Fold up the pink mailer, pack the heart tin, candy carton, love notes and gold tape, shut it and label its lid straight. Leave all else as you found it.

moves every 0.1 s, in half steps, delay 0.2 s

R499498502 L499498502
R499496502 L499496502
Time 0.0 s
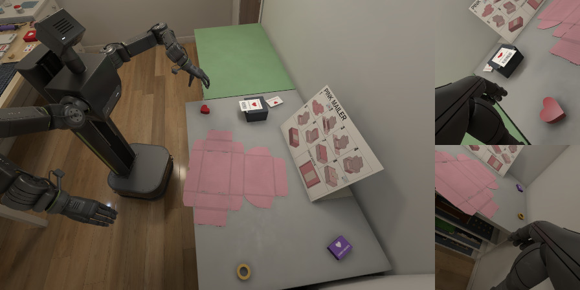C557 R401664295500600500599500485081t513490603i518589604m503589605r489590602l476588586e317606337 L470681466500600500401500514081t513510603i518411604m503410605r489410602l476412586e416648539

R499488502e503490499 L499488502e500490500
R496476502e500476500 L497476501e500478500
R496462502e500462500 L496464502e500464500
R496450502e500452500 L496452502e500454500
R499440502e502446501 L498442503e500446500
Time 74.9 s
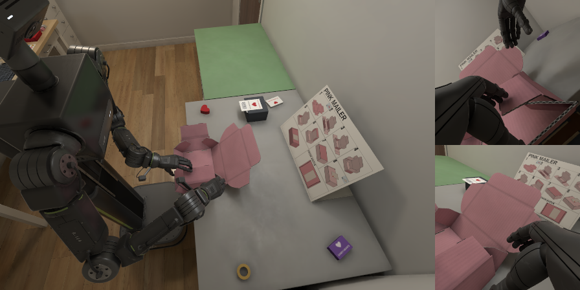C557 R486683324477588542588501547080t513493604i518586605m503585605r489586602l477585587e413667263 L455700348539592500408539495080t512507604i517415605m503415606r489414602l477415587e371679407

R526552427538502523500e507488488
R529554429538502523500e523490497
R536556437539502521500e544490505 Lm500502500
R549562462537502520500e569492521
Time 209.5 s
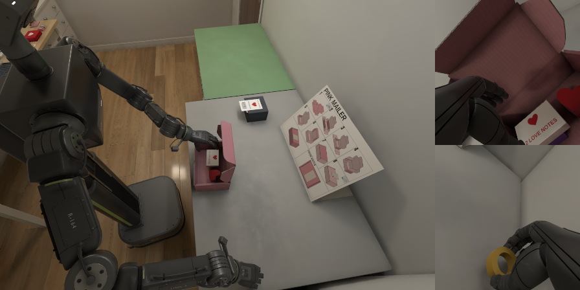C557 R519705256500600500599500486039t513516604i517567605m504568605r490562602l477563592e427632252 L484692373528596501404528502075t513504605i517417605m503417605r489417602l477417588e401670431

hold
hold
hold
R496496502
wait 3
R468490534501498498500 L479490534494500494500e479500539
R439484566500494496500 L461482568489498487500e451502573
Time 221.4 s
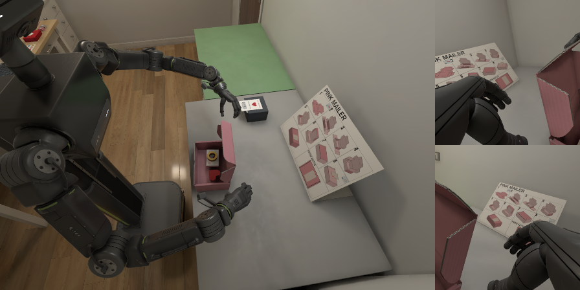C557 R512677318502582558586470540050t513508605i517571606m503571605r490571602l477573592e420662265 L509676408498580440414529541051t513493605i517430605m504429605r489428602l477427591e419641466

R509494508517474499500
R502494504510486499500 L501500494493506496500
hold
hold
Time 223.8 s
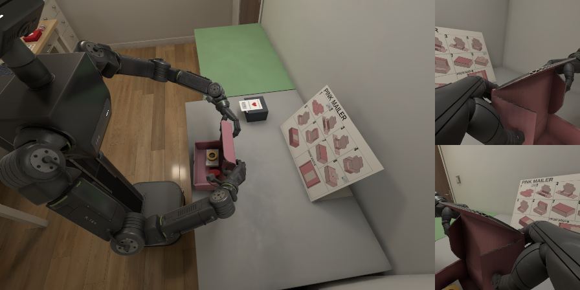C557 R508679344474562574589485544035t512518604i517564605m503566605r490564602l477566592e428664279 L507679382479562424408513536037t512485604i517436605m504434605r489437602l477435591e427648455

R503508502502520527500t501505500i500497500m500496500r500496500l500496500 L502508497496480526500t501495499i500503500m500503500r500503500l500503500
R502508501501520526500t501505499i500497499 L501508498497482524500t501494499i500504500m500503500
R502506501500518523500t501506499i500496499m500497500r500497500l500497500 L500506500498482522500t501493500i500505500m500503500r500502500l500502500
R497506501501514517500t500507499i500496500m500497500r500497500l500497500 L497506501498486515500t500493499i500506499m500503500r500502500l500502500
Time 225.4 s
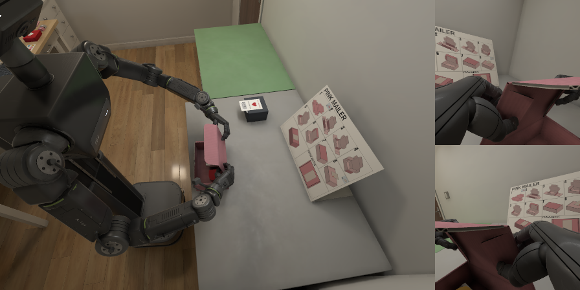C557 R499684345488553584592474530004t515534602i518551604m504551604r490550602l476552592e414671279 L497683381493552415406527524004t514466602i518450605m504451604r489452603l477450591e414655457

R473532498511484462500t499514494i500489496m500496499r500496498 L471532499492516463500t499482492r501505498
R491512499503490483500t499516493i500489496m500495499l500498500 L488516500499510483500t499480491m500506498
R510492499494498506500t499518491i500489496 L509496501506502506500t499483493i499510496m500505498r500503499
R519482500490504517500t498515494i499492498m500496499r500498499 L517486503510496518500t500494498i500503499m500502500r500501500
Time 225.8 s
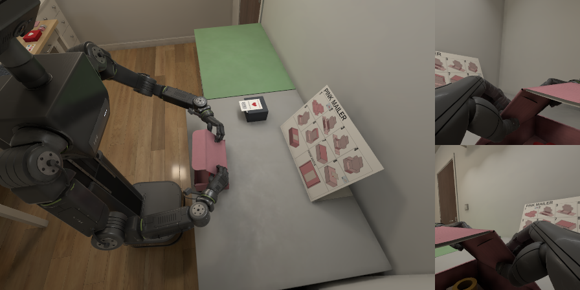C557 R493688344491550586580451536004t515533603i518549604m503550604r490549602l477550592e408674283 L491687380498550413418548530004t514468603i518452604m503451604r490453602l477453592e406665449

R516480496490506517500t498510496i499495498m500498499r500499500 L516486505510494518500t500499500i500499500m501500500r499500500l500499500
R510484495491504511500t499503499i500498499m500499499 L509488508509496512500t500501500i500499500m500499500r500499500l500498500
R505488491490502508500t501500500i500499499m500500499r500500501 L505488508508498510500t499499500i500501500m500500499r500500499l500499500
R502488489491502506500t500499500i500499500m500501500r500501500l500501500 L504488509509498508500t499499499i500502499m500500499r500499500l500499500
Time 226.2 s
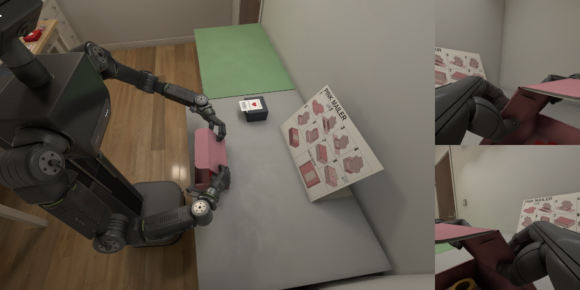C557 R495685344489553584583459537004t515533603i517550604m503550604r490549602l477549592e410673281 L494685381495553416414541531006t515469604i518450605m504451604r489452602l477453591e408662452

R501490487490502505500 L502490513510498506500t500500499i500500499m500498500r500497500l500497500
R500488472489500503500t500500499i500499499m500501500r500502500l500502500 L500488528511500504500t499508499i500494499m500491500r500492500l499490500
R501486456487498499500t500499499i500500499m500502500r500503500l500503500 L496486545513502501500t499504500i499497500m500495501r500493500l499492500
R499482439483494497500t499491500i500507499m500509500r500511500l500511500 L494486560515506498500t498510500i499492500m500492501r500490500l499489500e500462539
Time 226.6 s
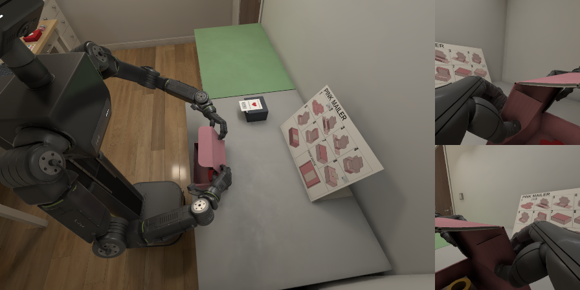C557 R496684342488557581585465538010t515529604i518553605m503551604r490549602l476549592e411671278 L495684383494558419412535532012t514473604i518447605m504449604r489450602l477450591e410658456

R495480427480494495500t498494501i500504500m500504501r500506500l500507500 L494486571519506495500t499505501i499495500m500496501r500494500l501494500e499460541
R494478410473492491500t498489501i500510500m500508501r500509500l500511500 L492486586527508493500t499509500i500492500m500492500r500491500l501491500
R493478403470492489500t499488501i500512501m500511501r500510500l500512500 L489484592531508491500t500511500i500489500m500488500r500489500l501488500
R496482425477494491500t499484501i500516501m500514501r500516500l500516500 L490486571526506492500t500515500i500485500m500485500r500485500l501487500
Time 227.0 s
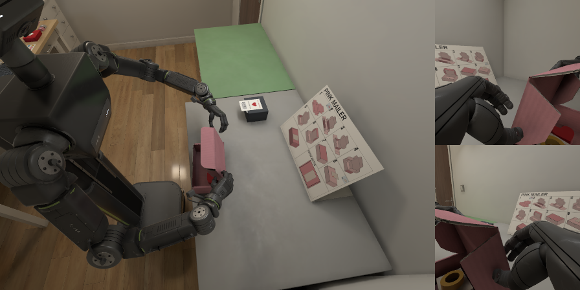C557 R496682332487566574584467544023t514522604i518558604m503557605r490557602l476558592e412668271 L494682393492565425413532537029t513482604i517439605m503440605r489440602l476439592e410653462

R497490458487496494500t500486500i500513500m500515500r500515500l501514499 Li500489500r500488500l501491499
Ri500507500 Lm500494500
Lt500503500l500498499
Rt500498500 Ll499496499
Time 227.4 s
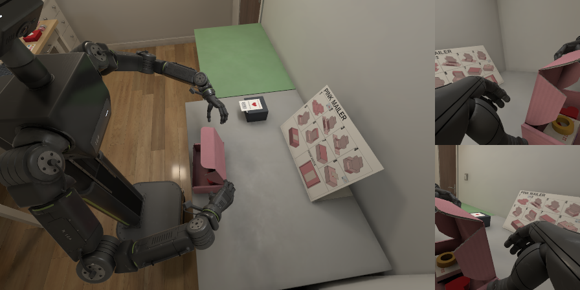C557 R496679320488575565581469550056t513505605i518575605m503573606r490574602l477576591e412663262 L493681404493575434416531544059t513496604i517424605m503425605r489424602l477425592e408646469

hold
R495490501496506495500e495494490 L501504498503504499500t500502500i500498500m500498500r500498500l499495498
R491472506488516488500 L511512497507512500500
R486454512481526481500t500501500i500499500m500499500r500499500 L519522495510520499500t500502500i500498500m500497500r500497500l500497499
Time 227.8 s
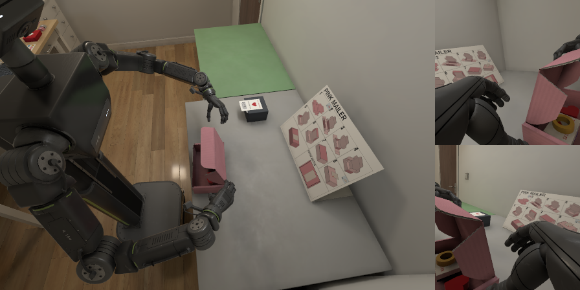C557 R496679320488575565581469550062t513502605i518576605m503577605r490577602l477576591e412663262 L493681405493575435416530544062t513498604i517424605m503424605r489423602l477423591e408646469

R483446516477530477500 L523530493512524500500
R482442517475532476500t500502500l499501500 L524534491514526499500t500503500i500497500m500497500r500498500l499496498
R483440516476532474500t500501500 L524534491514526499500
R485438514474532473500t500502500i500498500m500499500 L525532489514526499500t500503500i500497500m500498500r500498500l500498499
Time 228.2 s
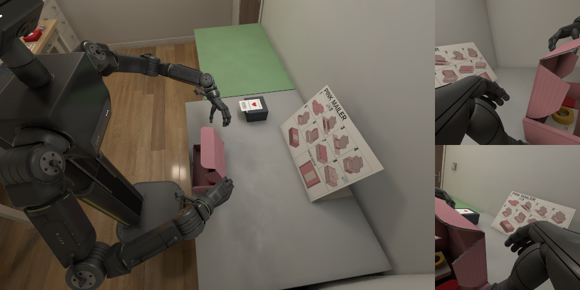C557 R495673322505583556584466542060t513503605i518576605m503576605r490576602l477576591e408661258 L496685404485579440421528555066t512500604i517421605m503421605r489420602l477420590e413647465

R485438514474532473500t499500500i500499500 L523532486514524499500
R486440515474532473500r500499500 L521532480512520500500m500498500r500498500l500496498
R488440516475532476500 L518536474510514499500m500499500
R489444519475532476500l500499500 L513538466505510499500
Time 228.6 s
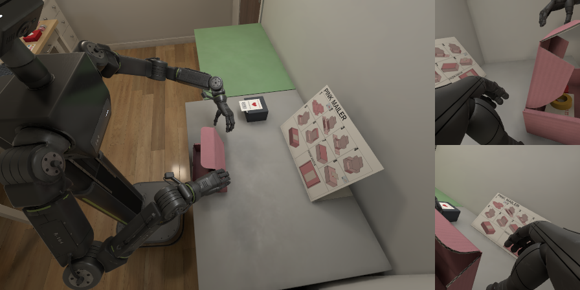C557 R493663324527587540585459532058t513504605i518574605m503575605r490576602l477577591e404663259 L500691402477583449431523568073t512504604i518418605m503419605r489418602l477420590e423648458

R489448526477530477500t500501500 L508538460
R490456543480526479500 L506538455l499498499
R491468569484520483500 L506538452
R492480595491514488500 L504536455
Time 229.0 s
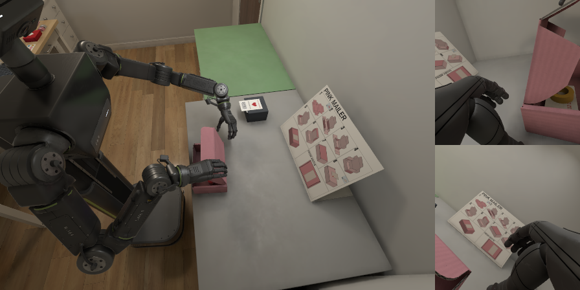C557 R492654327545587521584451523058t512504605i518574605m503575605r490575602l477576591e406668268 L503698397474584453435521573073t512504604i518418605m503418605r489417602l478419589e429650450

R489494615 L498532461
R491502628499502495500 L491526469
R494506634500500496500 L482518475
R494508637500500496500 L479514480
